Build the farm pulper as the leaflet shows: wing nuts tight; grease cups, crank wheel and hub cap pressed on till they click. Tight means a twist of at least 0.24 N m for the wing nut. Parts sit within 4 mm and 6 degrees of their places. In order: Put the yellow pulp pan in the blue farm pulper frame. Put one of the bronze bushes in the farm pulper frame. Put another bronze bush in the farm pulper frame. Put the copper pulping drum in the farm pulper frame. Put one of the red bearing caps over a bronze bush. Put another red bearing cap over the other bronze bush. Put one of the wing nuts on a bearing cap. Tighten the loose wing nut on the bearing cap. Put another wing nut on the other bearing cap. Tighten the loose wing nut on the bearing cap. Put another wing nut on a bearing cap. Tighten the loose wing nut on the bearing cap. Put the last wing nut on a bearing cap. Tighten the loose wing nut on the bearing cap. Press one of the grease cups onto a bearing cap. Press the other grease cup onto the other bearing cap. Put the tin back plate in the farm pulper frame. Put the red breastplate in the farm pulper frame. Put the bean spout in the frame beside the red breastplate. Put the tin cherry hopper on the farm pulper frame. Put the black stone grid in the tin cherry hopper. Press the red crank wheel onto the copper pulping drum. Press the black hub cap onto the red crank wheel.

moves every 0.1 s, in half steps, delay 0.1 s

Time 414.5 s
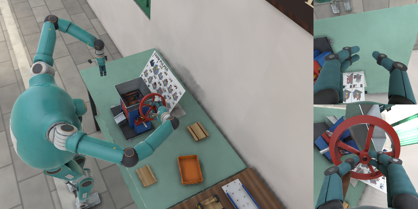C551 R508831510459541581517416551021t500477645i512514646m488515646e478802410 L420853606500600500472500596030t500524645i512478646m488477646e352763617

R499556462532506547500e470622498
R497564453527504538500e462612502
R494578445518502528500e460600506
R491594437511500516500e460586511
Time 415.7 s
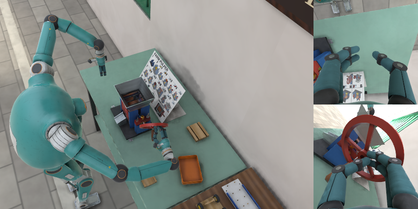C551 R511851487460493592554417516000t500499636i512511644m488510644e465840411 L419853606500600500472500596030t500524645i512478646m488477646e353763617

R486510516t500487505i500499500m500502501
R488506512t500489503i500499500m500502501
R491506509t500493502
R494504508
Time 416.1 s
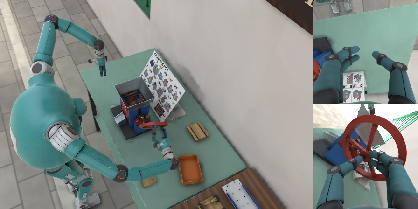C551 R511851487460493591554418518015t500483643i512516646m488515646e465840411 L420853606500600500472500596030t500524645i512478646m488477646e353763617

R497502507i500495499
R497500507
R497500507
hold
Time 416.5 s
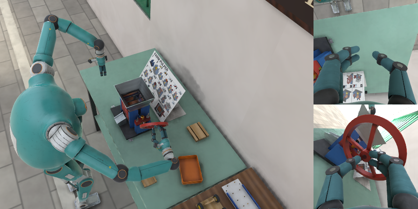C551 R511851487459494591554418518018t500480644i512515646m488515646e465840411 L420853606500600500472500596030t500524645i512478646m488477646e353763617

hold
hold
hold
hold
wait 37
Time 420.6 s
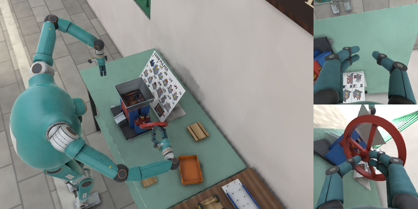C551 R511851487459494591554418519018t500480644i512515646m488514646e465840411 L420853606500600500472500596030t500524645i512478646m488477646e353763617

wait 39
Rt500491501
Rt500486501
hold
hold
hold
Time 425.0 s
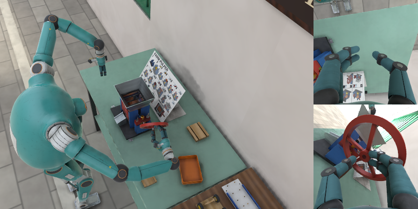C551 R511851487459494591554418519030t500468645i512515646m488514646e465840411 L420853606500600500472500596030t500524645i512478646m488477646e353763617

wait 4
Ri500490501m500490501
hold
Ri500490501
Ri500489499m500489499
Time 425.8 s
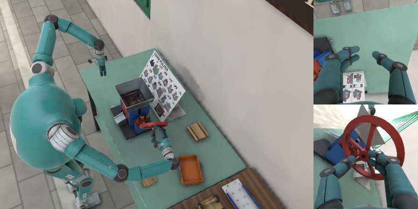C551 R512851487460494591554418518029t500466645i512512648m488512648e465839411 L420853606500600500472500596030t500524645i512478646m488477646e353763617

Ri500485497m500486497
Ri500483493m500484494
hold
hold
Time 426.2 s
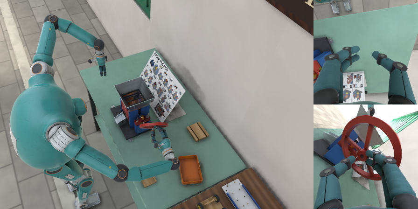C551 R512850486460493591554417517023t500466645i512507648m488506648e466839411 L420853606500600500472500596030t500524645i512478646m488477646e353763617

Ri500502499m500503499
Ri500506499m500506499
Ri500508499m500510499
Ri500503497m500506498
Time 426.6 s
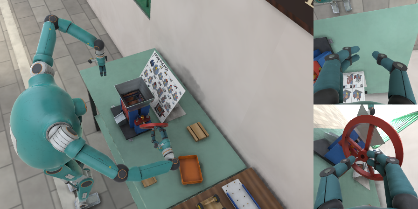C551 R512851486460494591554418518029t500466645i512512647m488511647e465839411 L420853606500600500472500596030t500524645i512478646m488477646e353763617

Ri500497497m500500497
R493500510500500500500i500489498m500493499
R494498513505504502500
R493500515507504503500e487522505
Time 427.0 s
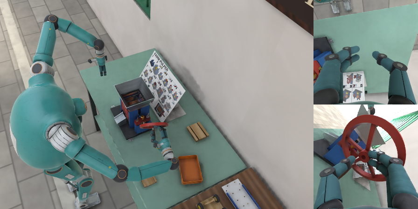C551 R511851487460492592554418517030t500466645i512513645m488513645e465840411 L420853606500600500472500596030t500524645i512478646m488477646e353763617

R493502516505504502500i500496501m500496501e484524506
R491500520505504502500i500494501m500494501e484524506
R491500520505506502500i500491501m500491501e484522506
R492500518506506505500i500489499m500489499e484522506
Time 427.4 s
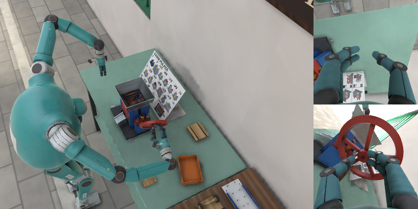C551 R511850489465485593557418508028t500466645i512512648m488511648e462844411 L420853606500600500472500596030t500524645i512478646m488477646e353763617

R492502518505504504500i500485496m500487497e486520507
Ri500484493m500487494
hold
R491508511498498499500
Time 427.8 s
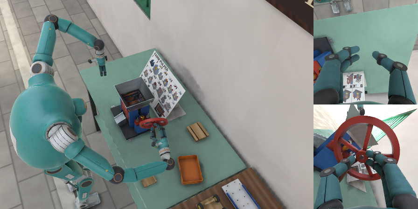C551 R511848490469480593560420503024t500466645i512508648m488506648e459848412 L420853606500600500472500596030t500524645i512478646m488477646e353762617

hold
Rt500495500i500503499m500504499
Ri500505498m500507498
Ri500507499m500510499
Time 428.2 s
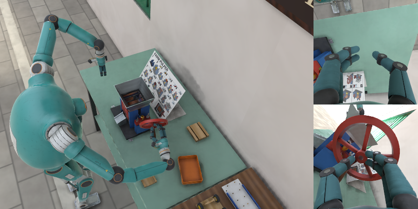C551 R511849490469479593560420502027t500464645i512509647m488508647e459848412 L420853606500600500472500596030t500524645i512478646m488477646e353762617

Ri500502497m500506498
Ri500496498m500501500
Ri500489498m500494501
hold
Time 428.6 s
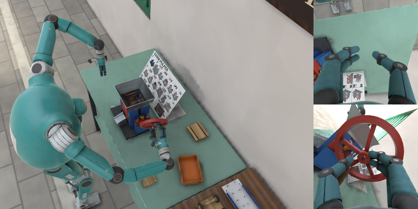C551 R511850491469480593560420503036t500461645i512514645m488514645e459849412 L420853606500600500472500596030t500524645i512478646m488477646e353763617

hold
Ri500493501m500493500
Ri500491500m500491499
Ri500489499m500488498
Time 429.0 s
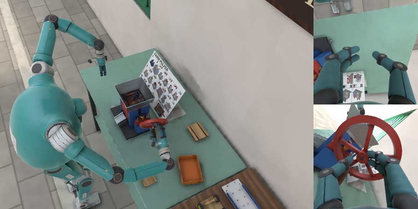C551 R511849490469480593560420502033t500461645i512511648m488511648e459848412 L420853606500600500472500596030t500524645i512478646m488477646e353762617

Ri500486497m500486496
Ri500485494m500486494
Ri500488493m500488493
R489508515500500500500
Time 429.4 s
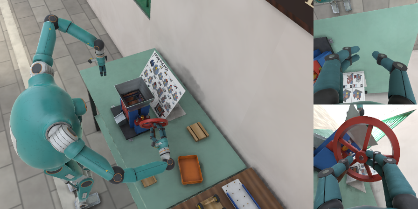C551 R511848490469479593560420502028t500461645i512507648m488506648e459848412 L420853606500600500472500596030t500524645i512478646m488477646e353762617

R487508518505504502500e482524505
R487510520506506505500e477532512
R488510523506506505500e476532514
R486508522506506505500e476528514
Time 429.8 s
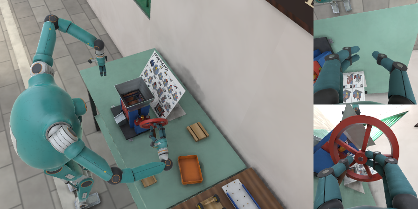C551 R511848491475473593562422494028t500461645i512506646m488506646e457852413 L420853606500600500472500596030t500524645i512478646m488477646e353763617

R485510519506504505500e477528512
R486510516504502502500
hold
hold
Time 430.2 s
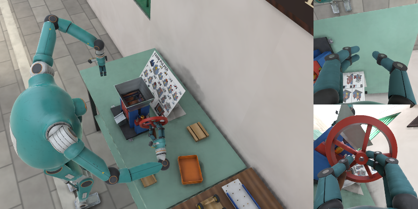C551 R511848493480467592564424487029t500461645i512508647m488507646e453857415 L420853606500600500472500596030t500524645i512478646m488477646e353763617

hold
Rt500510500i500499500m500501501
Rt500516502m500502501
R491508511t500516502m500502501
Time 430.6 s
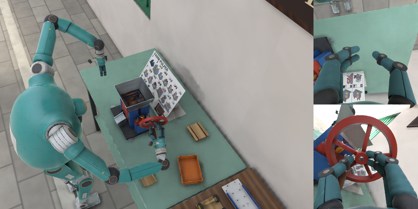C551 R510848493479467592564424487028t500465645i512511648m488510647e452857415 L420853606500600500472500596030t500524645i512478646m488477646e353763617

Rt500516501i500493497m500497499
Rt500517500i500487495m500491497
Rt500518499i500484493m500486495
Rt500520497
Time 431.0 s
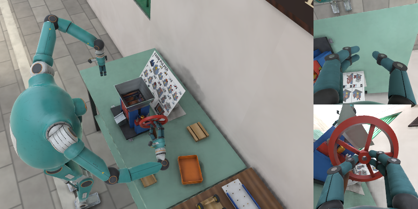C551 R510849493479468592564424488023t500475649i512515649m488515649e452857415 L420853606500600500472500596030t500524645i512478646m488477646e353763617

hold
hold
hold
R504492502496496498500
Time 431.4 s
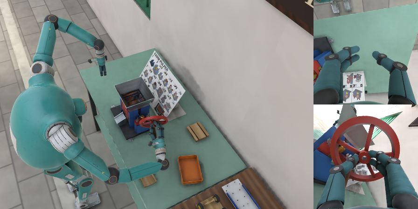C551 R510849493479468592564424488022t500475651i512515649m488514649e452857415 L420852606500600500472500596030t500524645i512478646m488477646e353763617

R510486493493492497500
R513488486483484494500
R509500480475476491500
R495520487474472490500
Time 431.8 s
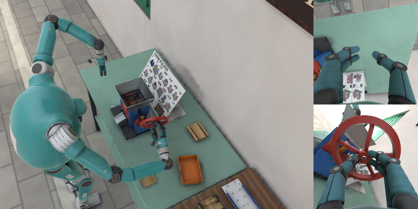C551 R511848491470477593562422501022t500474651i512513648m488513648e457853415 L420853606500600500472500596030t500524645i512478646m488477646e353763617

R478544499473472492500
R468560503476478494500
R469564501483484494500
R472558509491490496500
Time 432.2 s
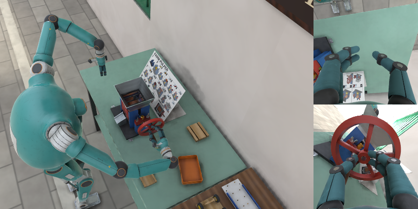C551 R506859490453496588555421526022t500474651i512513648m488513648e463846418 L420853606500600500472500596030t500524645i512478646m488477646e353763617

R477542516
R485524513
R494508504
hold
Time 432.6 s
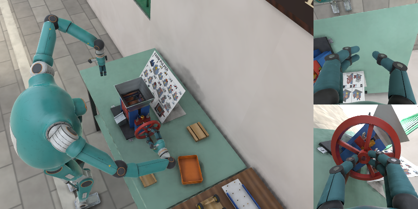C551 R502866492450498587553421529022t500474651i512513648m488513648e462848421 L420853606500600500472500596030t500524645i512478646m488477646e353763617

hold
hold
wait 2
R501498498
hold
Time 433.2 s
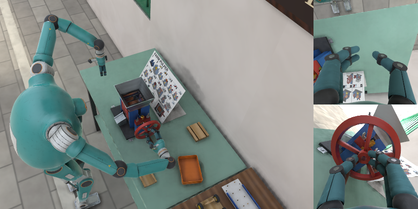C551 R502867492450498587553421529022t500474651i512513648m488513648e462848421 L420853606500600500472500596030t500524645i512478646m488477646e353763617

hold
hold
R496496509490500498500
R493494515483500494500
R495496511487500494500
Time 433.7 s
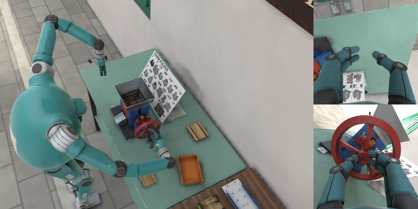C551 R502866493450501587553421531022t500474651i512513648m488513648e462848420 L420853606500600500472500596030t500524645i512478646m488477646e353763617

hold
R500500500
hold
hold
R498498504
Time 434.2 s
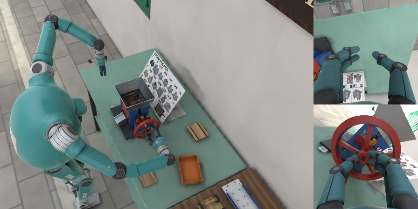C551 R502866494451507587551422536022t500474651i512513648m488513648e462848418 L420853606500600500472500596030t500524645i512478646m488477646e353763617

R496498509
R494500513
R492500512e499500497
R491500516e499500497
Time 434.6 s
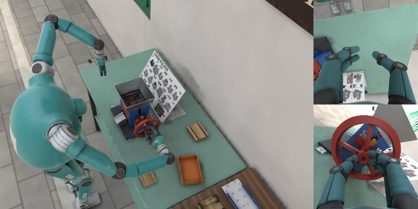C551 R501866496450507587551422536022t500474651i512513648m488513648e462848418 L420853606500600500472500596030t500524645i512478646m488477646e353763617

R490500517
R488498521
R488498523
R490498522
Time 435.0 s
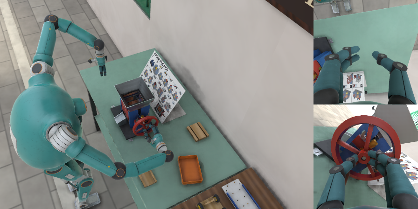C551 R499866500450507587551422536022t500474651i512513648m488513648e461849418 L420853606500600500472500596030t500524645i512478646m488477646e353763617

R492498518
R493498516
R490498517
R490498517
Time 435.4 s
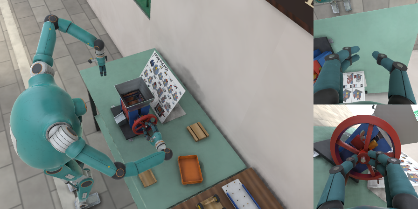C551 R498866502451507587551422536022t500474651i512512647m488513648e461849419 L420853606500600500472500596030t500524645i512478646m488477646e353763617

hold
hold
R494498508500502500500
R497498503498504499500i500488496
R499500497
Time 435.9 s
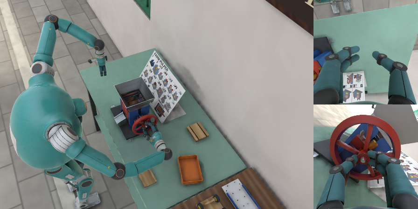C551 R498866503452508587552422536022t500473651i512512647m488512648e460850419 L420853606500600500472500596030t500524645i512478646m488477646e353763617

R502500495
R502500495
hold
hold
R499500497499502502500
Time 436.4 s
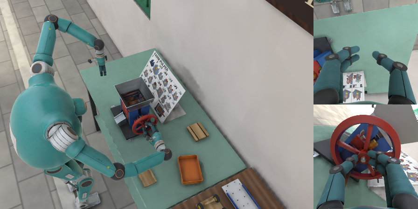C551 R498866502452508587552422536022t500474651i512513647m488513648e460850418 L419853606500600500472500596030t500524645i512478646m488477646e353763617

R498500499497504501500
hold
hold
hold
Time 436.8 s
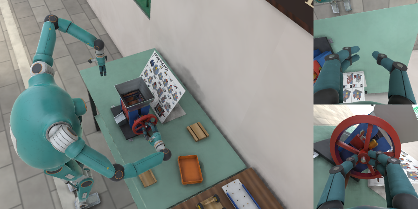C551 R498866502454509588553423535022t500474651i512513647m488513649e459850417 L420853606500600500472500596030t500524645i512478646m488477646e353763617

Rt500511498i500493498m500493498
Rt500499500i500499500m500499500
Rt500498500i500501500m500501500
Rt500497499i500503499m500503499
Rt500497499i500504499m500504499
Rt500496498i500508500m500507499
Rt500495496i500514499m500514498
Rt500492496i500519500m500517499
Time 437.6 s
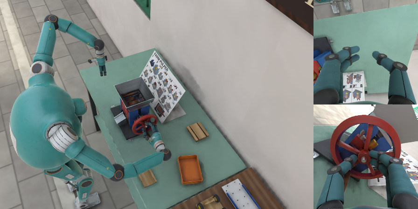C551 R498866502454509588553423535031t500469650i512517647m488518648e459850417 L420853606500600500472500596030t500524645i512478646m488477646e353763617

Rt500496497i500513500m500513499
Rt500499498i500508500m500507500
Ri500505500
hold
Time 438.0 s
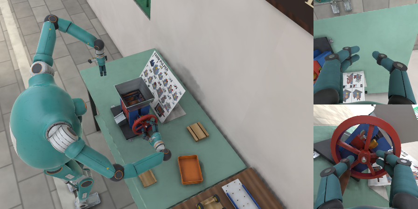C551 R498866502454509588553423535051t500465646i512532647m488533647e459850416 L420853606500600500472500596030t500524645i512478646m488477646e353763617

Rt500501500
Ri500503500
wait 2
R510500483t500504500i500496500m500496500
R520500461i500495500
R532500440
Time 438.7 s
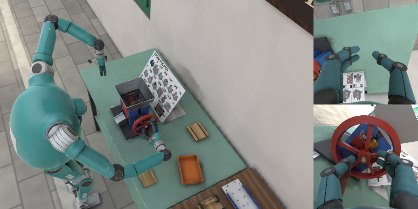C551 R498866501454509588553423535051t500466646i512535647m488533647e459850416 L420853606500600500472500596030t500524645i512478646m488477646e353763617

R539502428t500503499i500499500m500498499
R543502419t500501500i500498500
R541496420499500497500m500499500
R530472452491500485500
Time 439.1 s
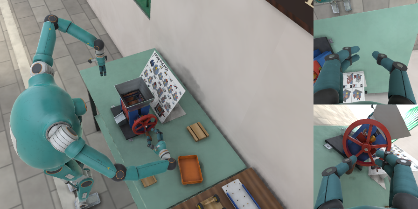C551 R506866486454509588553423535043t500470645i512531647m488529646e463845415 L420853606500600500472500596030t500524645i512478646m488477646e353763617

R520446489483500470500e510460454
R515434507479498460500
R515430507475496454500
R515436505474494451500
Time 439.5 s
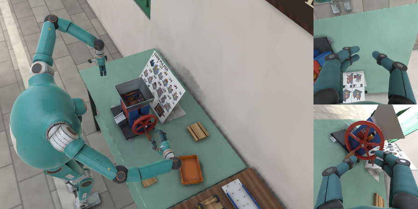C551 R511857480457527586537418544042t500470646i512529647m488529647e465837407 L420853606500600500472500596030t500524645i512478646m488477646e353762617

R517436506474492451500
R516438507471488452500
R516438507470486454500
R516440507470484456500
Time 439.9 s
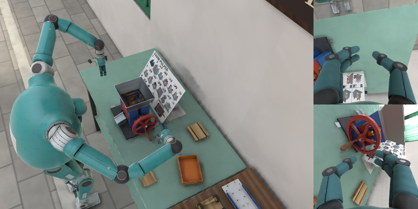C551 R515844481467558575504422562042t500470646i512529647m488529647e469824403 L420853606500600500472500596030t500524645i512478646m488477646e353763617

R516444509469484457500
R515444511468482459500
R514444508465480460500
R514444508464478462500
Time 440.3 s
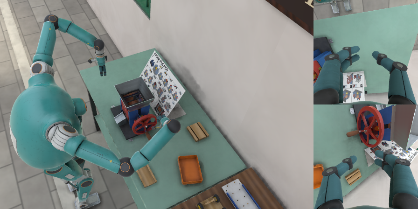C551 R519833482482582555473442577042t500470646i512529647m488529647e475811407 L420853606500600500472500596030t500524645i512478646m488477646e353763617

R514442508461476465500
R514440508462476468500e517426549
R516436509463476470500e510416546
R515436507467478476500e505414544
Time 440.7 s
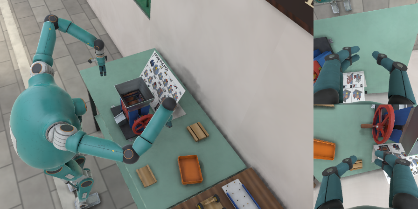C551 R522820483498596528448475582042t500470646i512529647m488529647e479797416 L420853606500600500472500596030t500524645i512478646m488477646e353763617

R513444506473484481500e500424539
R507468503483492490500e498456523
R504488502
R500502500
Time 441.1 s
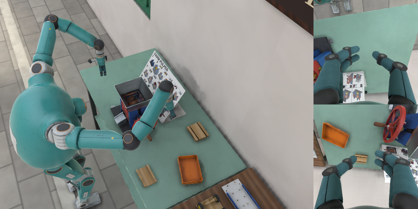C551 R525809484509599508437500578042t500470646i512529647m488529647e480781424 L420853606500600500472500596030t500524645i512478646m488477646e353762616

hold
B501500500
B507502509
B519506524
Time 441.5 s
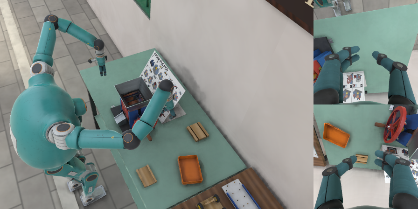C551 R525809484509599508437500577042t500470646i512529647m488529647e480781424 L420853606500600500472500596030t500524645i512478646m488477646e353763617

B532511542
B542516555
B547519563
B549519566
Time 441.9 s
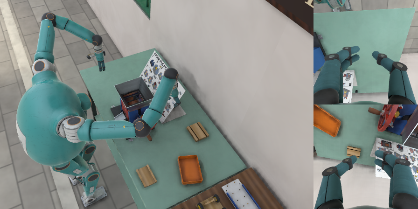C551 R533809511508599509428500570042t500470646i512529647m488529647e495782447 L415853620500600500461500592030t500524645i512478646m488477646e347763624

B547518564
B542516557
B533512544
B521507528
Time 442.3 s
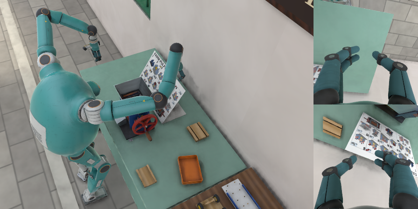C551 R540809559506599510417500555042t500470646i512529647m488529647e514781488 L403853644500600500445500583030t500524645i512478646m488477646e335763634

hold
B500501502
B499500501
B502501503
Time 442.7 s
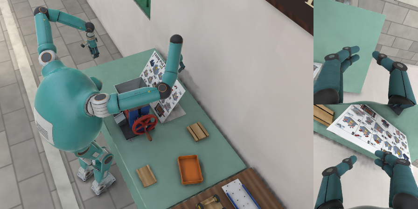C551 R540809572506599510414500551042t500470646i512529647m488529647e517781500 L398853650500600500440500580030t500524645i512478646m488477646e332763637

B504501504
B505501505
B505502507
B506502508
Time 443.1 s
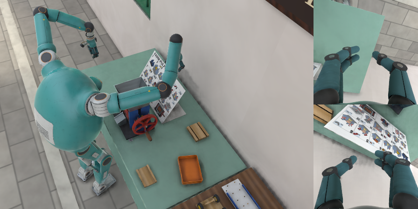C551 R540809575506599510413500550042t500470646i512529647m488529647e518782502 L397853651500600499440500580030t500524645i512478646m488477646e331763637

B507502508
B508502509
B508503510
B508503511
